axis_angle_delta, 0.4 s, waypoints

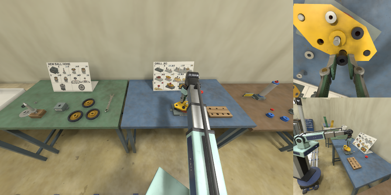R 674 283 111, 0 0 -100, -92 40 0, 22. Base. Camera 22 216 716, 58 40 -71, 56 -83 0

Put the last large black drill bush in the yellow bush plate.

position: -0.1 0.1 -0.4; gripper: 0.0
base: 0.0 0.0 0.0
